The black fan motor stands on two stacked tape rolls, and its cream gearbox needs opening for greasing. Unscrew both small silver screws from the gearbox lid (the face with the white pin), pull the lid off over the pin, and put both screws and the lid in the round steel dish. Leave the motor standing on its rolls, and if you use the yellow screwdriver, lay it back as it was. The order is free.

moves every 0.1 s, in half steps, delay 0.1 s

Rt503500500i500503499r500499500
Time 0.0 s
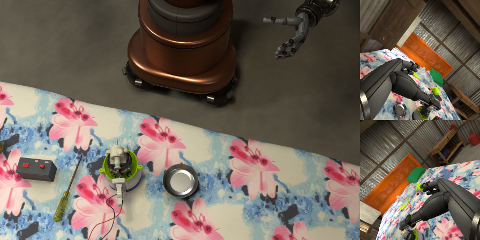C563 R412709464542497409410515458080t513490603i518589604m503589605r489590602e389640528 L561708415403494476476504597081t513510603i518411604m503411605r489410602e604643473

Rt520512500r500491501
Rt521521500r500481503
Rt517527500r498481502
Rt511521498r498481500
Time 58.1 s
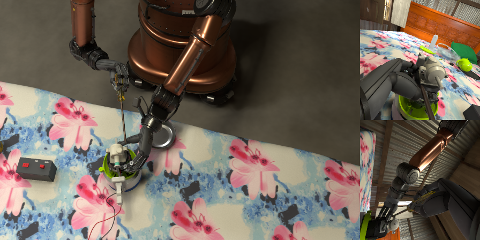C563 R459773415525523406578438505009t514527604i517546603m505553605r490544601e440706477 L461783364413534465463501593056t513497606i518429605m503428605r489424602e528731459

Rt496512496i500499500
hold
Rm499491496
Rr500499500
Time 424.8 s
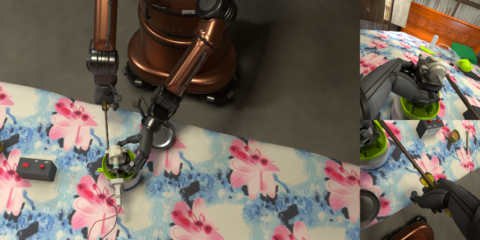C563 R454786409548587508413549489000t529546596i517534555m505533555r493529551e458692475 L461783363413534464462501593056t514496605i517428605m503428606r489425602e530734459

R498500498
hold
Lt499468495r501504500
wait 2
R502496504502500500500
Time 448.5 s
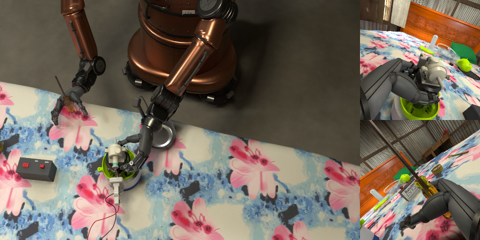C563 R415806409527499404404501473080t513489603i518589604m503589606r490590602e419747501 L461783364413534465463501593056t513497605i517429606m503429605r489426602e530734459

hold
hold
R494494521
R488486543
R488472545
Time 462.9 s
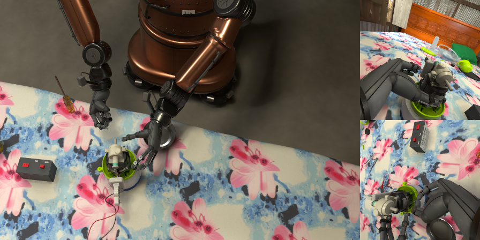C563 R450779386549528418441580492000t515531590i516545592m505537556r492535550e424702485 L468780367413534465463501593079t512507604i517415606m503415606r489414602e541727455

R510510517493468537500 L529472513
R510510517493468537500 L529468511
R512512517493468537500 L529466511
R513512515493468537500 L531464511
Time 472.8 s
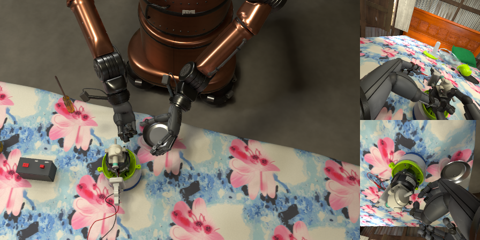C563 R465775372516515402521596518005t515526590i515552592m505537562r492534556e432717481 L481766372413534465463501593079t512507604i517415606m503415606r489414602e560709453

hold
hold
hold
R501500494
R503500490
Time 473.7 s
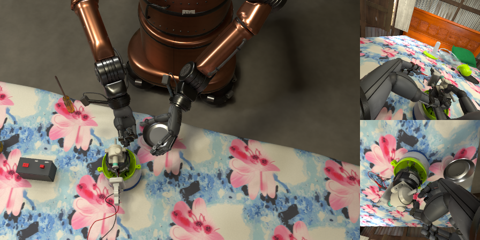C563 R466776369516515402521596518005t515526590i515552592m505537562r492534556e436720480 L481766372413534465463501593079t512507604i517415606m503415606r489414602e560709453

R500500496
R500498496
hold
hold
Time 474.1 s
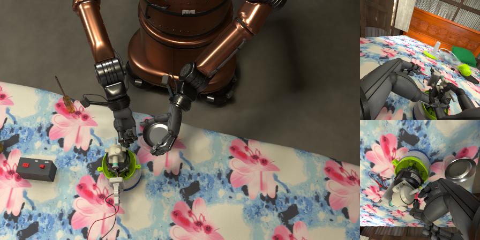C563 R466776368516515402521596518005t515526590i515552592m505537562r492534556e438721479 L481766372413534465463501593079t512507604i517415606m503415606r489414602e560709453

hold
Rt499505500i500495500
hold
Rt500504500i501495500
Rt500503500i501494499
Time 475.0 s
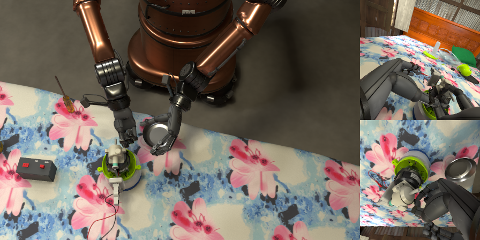C563 R466776368516515402521596518000t514531591i516545592m505537562r492534556e438721479 L481766372413534465463501593079t512507604i517415606m503415606r489414602e560709453

Rt501503498i501496497
Rt500504498i501494497m500500497
Rt500502500i501496499m500500497r500500498
Ri500497499r500500498
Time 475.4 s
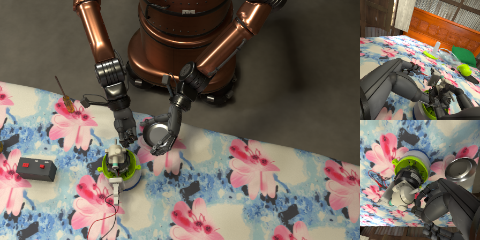C563 R466776368516515402521596518000t515531589i516545592m506537559r492534553e438721479 L481766372413534465463501593079t512507604i517415606m503415606r489414602e560709453

Rm500500498
Rr500501499
hold
R500496500
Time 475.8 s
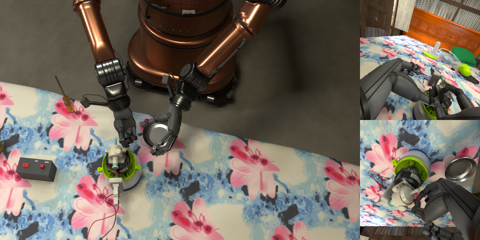C563 R466776368516515402521596518000t515531590i516545592m506537557r492534551e438721479 L481766372413534465463501593079t512507604i517415606m503415606r489414602e560709453

hold
hold
Rt500501499m500500501
R500498502
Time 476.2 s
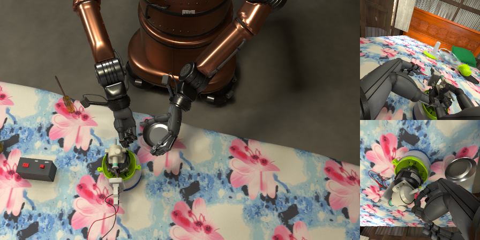C563 R466775368516515402521596518000t515532590i516545592m506537556r492535551e438721479 L481766372413534465463501593079t512507604i517415606m503415606r489414602e560709453

R500498504
R500498504
R500498504t500501500
R501498506
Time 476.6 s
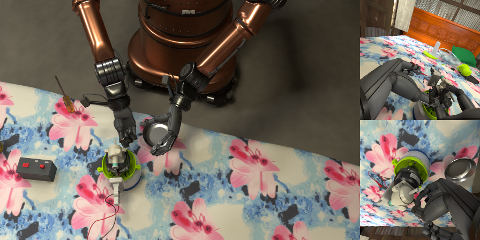C563 R466775368516515402521596518000t515532590i516545592m506537557r492535551e438720479 L481767372413534465463501593079t512507604i517415606m503415606r489414602e560709453

R499498506t500501500
R500498500i501496498
Rm500500499r500500499
Rt500501499i501496498
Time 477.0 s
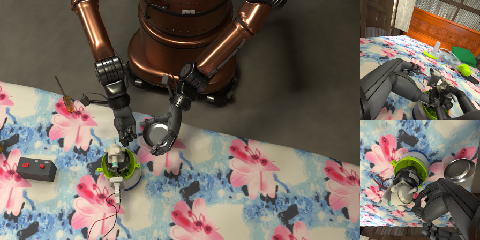C563 R465775369516515402521596518000t515533590i516545592m506537557r492535551e437720480 L481766372413534465463501593079t512507604i517415606m503415606r489414602e560709453

hold
hold
R500500502t500501500
Rt500502500i500496498m500500499r500501499
R500500500
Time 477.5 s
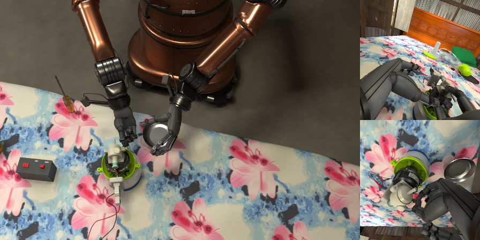C563 R466776369516515402521596518000t515533589i516544592m506537556r492535550e437720480 L481766372413534465463501593079t512507604i517415606m503415606r489414602e560709453

R500500500t501503499i501495497m500501498r500501498
Rt500502499
R500500500i501496498
Rt500501500i500497499r500500501
Rm500499502r500499502
hold
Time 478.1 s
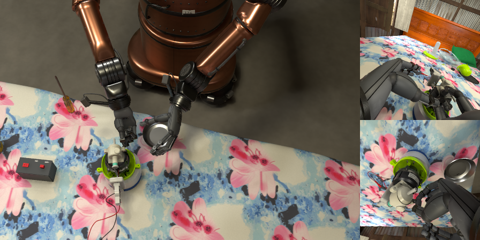C563 R466776369516515402521596518000t515534589i516543592m506537554r492536549e437720480 L481766372413534465463501593079t512507604i517415606m503415606r489414602e560709453

Rr500499502
Rm500500501
Rt500499500i500500499m500500502r500500502
Rt500496501i499505500m500501503r500499504
Rt500493501i499509500m500500504r500499505
Rm499501503
Rt500494501
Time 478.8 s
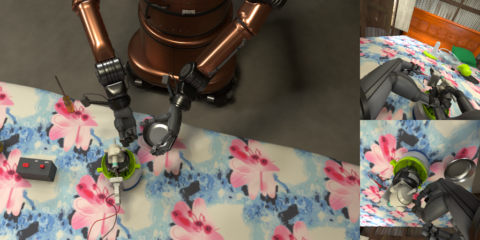C563 R466776369516515402521596518000t515531590i515547592m506537559r492534554e437720480 L481766372413534465463501593079t512507604i517415606m503415606r489414602e560709453

Rm500500502
R502500502t500499500
hold
Rt500501500
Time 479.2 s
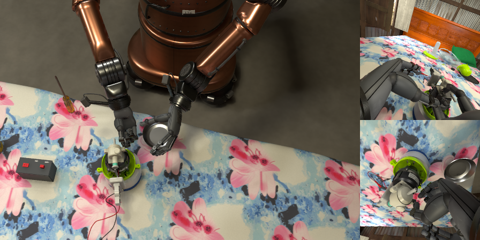C563 R466776369516515402521596518006t515526590i515552592m505537561r492534556e437720480 L481766372413534465463501593079t512507604i517415606m503415606r489414602e560709453

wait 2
Lt500486501i501493498m500512500r500511501
Lt500476501m500514500r499514501
Lt499469501m499509502r497513502
Lt501468496i500497499m500514498r498514500
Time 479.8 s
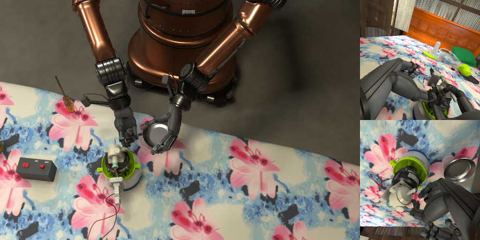C563 R466776369516515402521596518005t515527590i515552592m506537562r492534556e437720480 L481766372413534465463501593060t512491606i518411604m503426606r489425603e560709453

Lt504468491m501514498r500514499
Lt506470487m501514497r501514498
Lt505474487m501513496r502513497
Lm501512495r502513496
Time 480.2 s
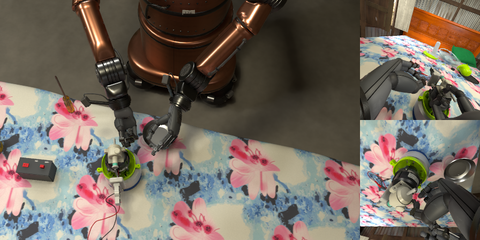C563 R466776369516515402521596518005t515527590i515552592m506537562r492534556e437720480 L481766372413534465463501593016t516453597i518409603m503441604r488441602e560709453

Lm501512495r502512495
Lm500511494r501512494
Lt501499499m500511493r501511494
Lm500510492r501511493
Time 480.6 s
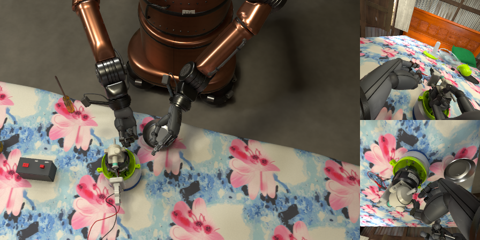C563 R466776369516515402521596518005t515527590i515552592m506537562r492534556e437720480 L481766372413534465463501593000t518441590i518409603m504455597r490457596e560709453

L500498500498502498500m500509492r502510492
R498498504 L502496502491512485500m500509492r502509492
R499498506 L505494506485522471500m500508491r503508491
R501498506 L505490506481526466500m500507491r501508491
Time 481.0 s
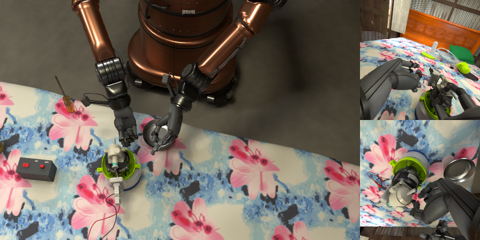C563 R466776370516515402521596518005t515527590i515552592m506537562r492534556e437720480 L482766373414540468469508595000t519441589i518409603m504467587r492469586e560708453

R499500506 L503490506481526466500m500507490r501507491
R497498506500498500500 L503492506481526466500m500506490r500506490
R494496505 L503492506481528466500m500505491r500506490
R494496503500498498500 L503494506481528466500m500502493r500504491
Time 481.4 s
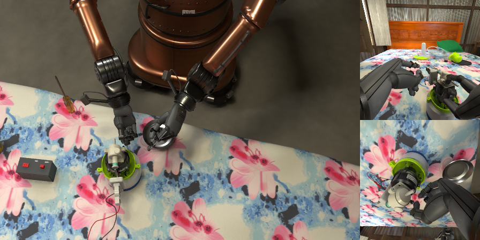C563 R465776371516515402521596518005t515527590i515552592m506537562r492534556e435719480 L482765374421558478493527596000t519441590i518409603m504475575r493478574e561703453

R496496502 L502492504481526466500m500500494r500502493
R496496502498498500500 L494494501481526466500r500500495
R498498500 L488496497479528468500m500499496r500499496
R500500500 L485498493479528468500m500499496r500499496
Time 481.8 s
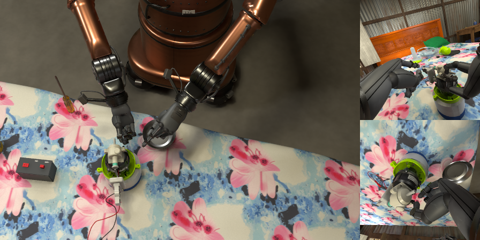C563 R464775371518514403521596518005t515527590i515552592m506537562r492534556e433719481 L482765375435574483522539589000t519441590i518409603m504476568r493480566e561700453

L484500495481526468500m500499496r500498497
Re500498500 L482502498486520473500m500498496r500498497e520562502
L493500495488514481500m500498497r500498497e529582505
L503496490489510485500m500498497r500498496
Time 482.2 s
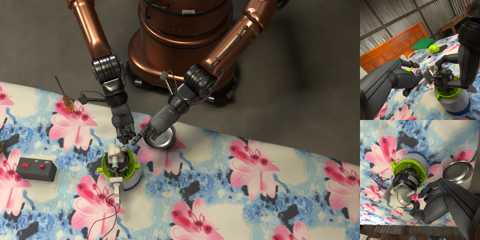C563 R464775371518514403521596518005t515527590i515552592m506537562r492534556e433719481 L479765374450585483546542578000t519441589i518409603m504474563r493478561e562708453

L495496494489512487500m500498497r500498496
L488498497488516481500m500498497r500498497
L485500493484522473500m500498497r499498497
L479500490481526470500m500498497r499498497
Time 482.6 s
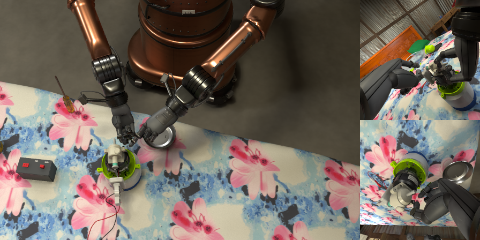C563 R464775371518514403521596518005t515527590i515552592m506537562r492534556e433719481 L478765372461590480560541569000t519441589i518409603m504472560r493475557e562717454

L473504490481528468500m500498497r499498497
L471504489481530466500m500497497r500498497
L471504487481530466500m500497497r500497497
L477504490486522473500
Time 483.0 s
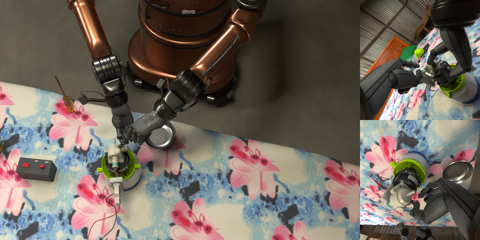C563 R464775371518514403521596518005t515527590i515552592m506537562r492534556e433719481 L473766369479594474582532548000t519441589i518409603m504468556r492473553e550720453

L490500497493510487500r500497498
L498498500m500499499r500497498
hold
hold
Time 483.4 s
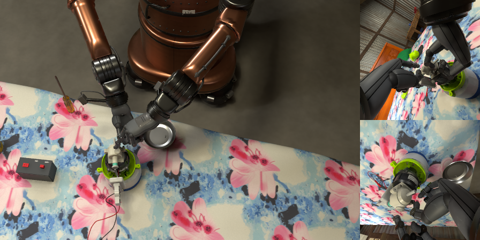C563 R465775371518514403521596518005t515527590i515552592m506537562r492534556e433719481 L471767368485595471588526540000t519441589i518409603m504467554r492469550e542719453

hold
L502504498
L501508494
L501510494
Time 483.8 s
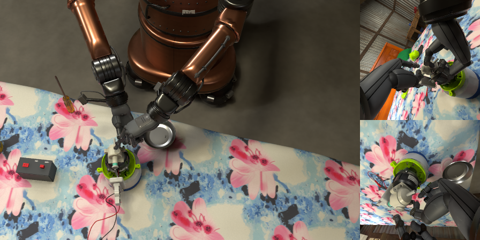C563 R464775371518514403521596518005t515527590i515552592m506537562r492534556e433719481 L471768368485595471588526540000t519441589i518409603m504466554r492468550e541719453

L502510496
L502508500
L500504500
hold
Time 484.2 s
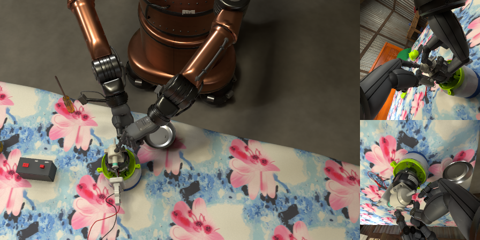C563 R464775371518514403521596518005t515527590i515552592m506537562r492534556e433719481 L472770367485594471588526540000t519441589i518409603m504466554r492468550e539721454

hold
hold
L500500500
L500502500
L500506502
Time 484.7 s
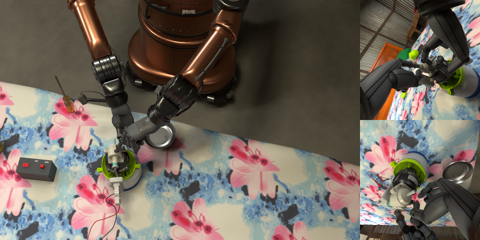C563 R464775371518514403521596518005t515527590i515552592m506537562r492534556e433719481 L472770367485594471588526540000t519441589i518408603m504466554r492468550e538721454

L500506502
L500506500
Li501502501
Li501503501
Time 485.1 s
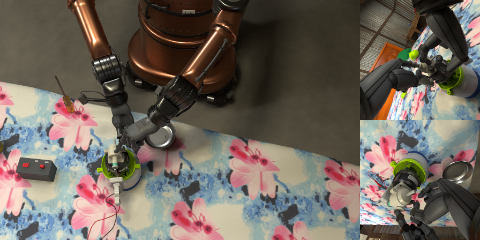C563 R464775371518514403521596518005t515527590i515552592m506537562r492534556e433719481 L472770367485594470587527540000t519441589i518407603m504466554r492468550e538721454

L500506502i501504502
hold
Li501505502
Li501506503
Li501507503
hold
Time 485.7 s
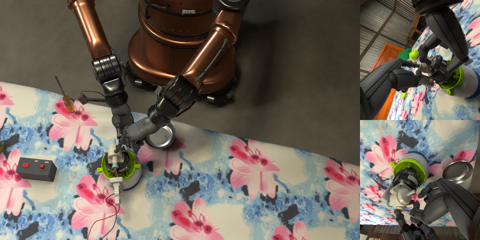C563 R464775371518514403521596518005t515527590i515552592m506537562r492534556e433719481 L472770367484594470587527540000t519441589i518408603m504466554r492468550e538722454

R500500498
R501500494 Li502505502
R503500490
R501500490 Li502504502
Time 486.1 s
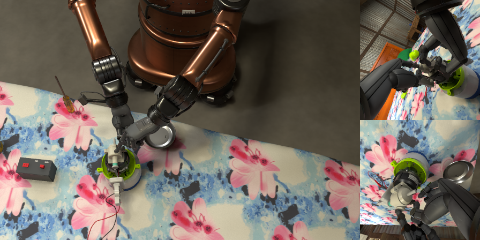C563 R465775370518514403521596518005t515527590i515552592m506537562r492534556e434720481 L471770367484594470587527540000t519441589i518409603m504466554r492468550e538722454

R501500492
R501500494 L500508502i501503501
R500500496 Li501500500
Li501498499
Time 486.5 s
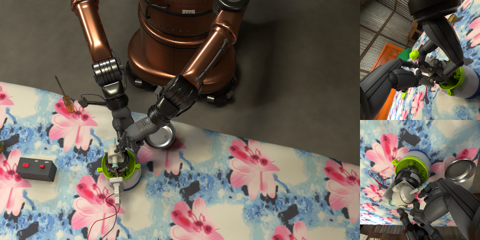C563 R465775369518514403521596518005t515527590i515552592m506537562r492534556e437721480 L471770367484594470587527540000t519441589i518409603m504466554r492468550e538722454

Li500496498
Li500495498
Li500494497
Li501495498
Rt500504500i501495500 L500504500i501500500
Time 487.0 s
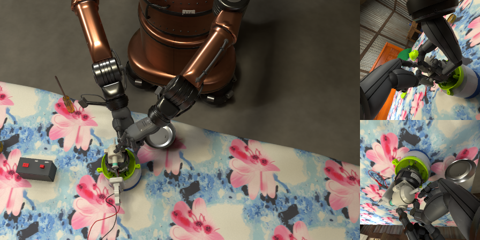C563 R465775368518514403521596518005t515527590i515552592m506537562r492534556e437721480 L472771367485594470587527540000t519441589i518404601m504466554r492468550e538722454

L500504500
R500498498t500504500i500495500 L498504502i501502501
Rt500503500i500495500
Rt500503500i500499500 L500506500
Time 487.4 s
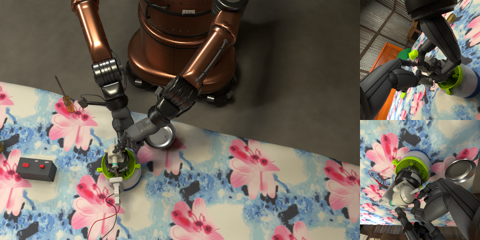C563 R465775368518514403521596518000t515530590i516548592m506537562r492534556e437721480 L472771367485594470587527540000t519441589i518402600m504466554r492468550e537722454

Rt500503500
Rt500504500
Rt500500499i500498499 L500504502
Rt500501498i500495497r500500499
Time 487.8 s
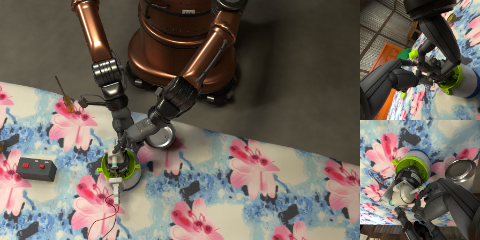C563 R465775368518514403521596518000t515533591i516547592m506537562r492534556e437721480 L472772367485594470587527541000t519441589i518402600m504466554r492468550e537722454

Rt500502498i501494497m500500497r500500497 L500506502
hold
Rt501504498
Rm500500497r500500498
Rr500500498
Rm500500497r500500498
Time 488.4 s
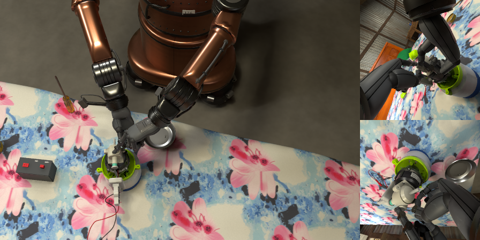C563 R465775368518514403521596518000t515533590i516547592m506537558r492534552e437721480 L472772367484594470587527541000t519441589i518401600m504466554r492468550e537722454

R500500502m500500497r500500498 L500506502
hold
R500500504m500500498r500500498
R501500506
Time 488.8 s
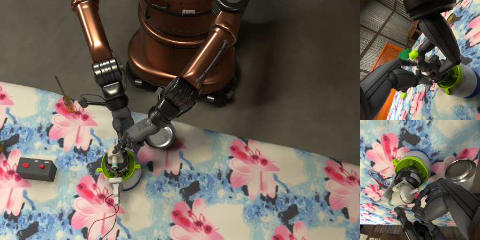C563 R465775368518514403521596518000t515533590i516546592m506537555r492534550e437721480 L472772367484594470587527540000t519441589i518401600m504466554r492468550e538722454

R499500506i501495497m500501498r500501498
R499498506t500503499i501496498
R501498506
R500500498r500501499 L500500500500500500500
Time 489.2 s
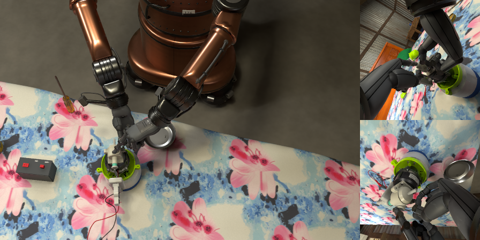C563 R465775370518514403521596518000t515534589i516544591m506538553r492535548e435720480 L472772367484594470587527541000t519441589i518401599m504466554r492468550e538722454

hold
Rr500501499
hold
Rr500501500
R500500502t501507496i501493496m500499501r500500501 L500500500
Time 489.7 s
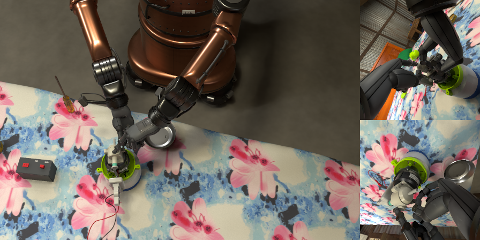C563 R465775369518514403521596518000t515534589i516544591m506538553r492536547e436720480 L472772367484594470587528541000t519441589i518402600m504466554r492468550e538723454

R499498510t502513492i502487491m500499502r500500502 L500494500
R496498520496500504500t502514491 L500492502
R496500526493498509500t502515491i503486490 L502494502
R495502531489496513500t503515490i503486490 L502496500i501500500
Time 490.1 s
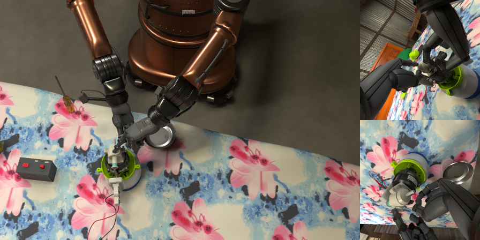C563 R464775372518512402519597516000t515535589i517542590m506537554r492536548e433718481 L472771367484594470587527540000t519441589i519404601m504466554r492468550e538722454

R493504535486496519500t503516490
R495504533486496519500t503516489i504485488
R498500518491496511500t503517489i504484488
Rt503517488i504484487
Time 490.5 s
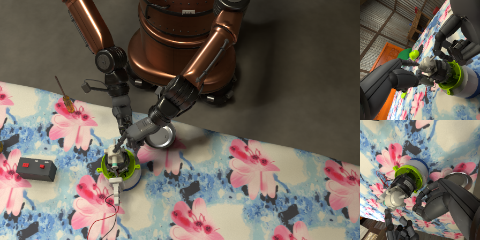C563 R463776379520505402506600507000t515536589i516543591m506537554r492536549e425715484 L472770367484594470587527540000t519441589i519403601m504466554r492468550e538722454

Rt503518487i504483486
Rt504519487
Rt503517490i504483488r500500499
Rt502512495i502488496
Rt502497509i498507511m500500502r500499501
Rt499474515i496533514m500500503r500499504
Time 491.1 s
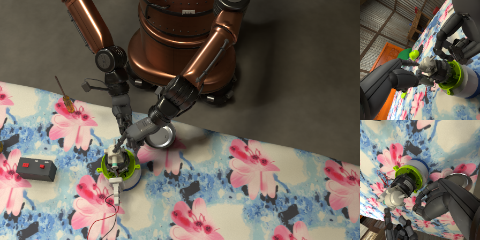C563 R463776379520505402506600506000t514536591i516542593m506537554r492536548e425715485 L472770367484594470587527541000t519441589i519403601m504466554r492468550e538722454

Rt498459511i496540510m500500503r500498506
Rt496461505i498534502m499499506r500498506
Rt499474499i501517498m499500505r500499504
Ri501509498
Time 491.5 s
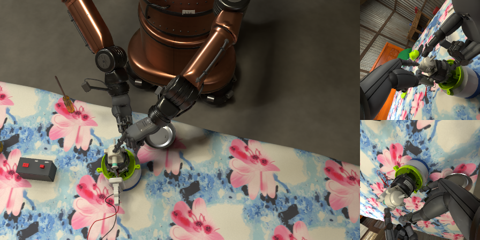C563 R463776379520505402506600506049t512497605i512582606m505536560r492533554e425715485 L472770367484594470587527541000t519441589i519403601m504466554r492468550e538722454

Rt501495499
hold
hold
Li501490494
Li501491495
